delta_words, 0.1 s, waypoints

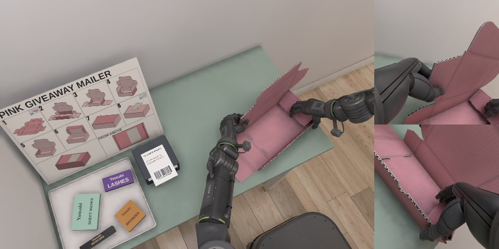R 398 913 429, 2 100 -1, -81 2 58, 72, tips 13 -3 104, 17 81 105, 4 82 106, -11 89 102, -21 82 89. L 182 846 401, 75 44 49, 51 9 -85, 0, tips 13 -32 104, 17 -43 105, 4 -42 105, -10 -38 101, -24 -40 92. Base. Camera 1738, 0 91 41, 100 0 0

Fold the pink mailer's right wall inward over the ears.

R right 2 down 2 tipaway 0 close 7t499501500i500494500m500494500r500486500l498496502 L down 2 tipaway 0t499474487i499517491m500504498r500504498l500500500 B500500500
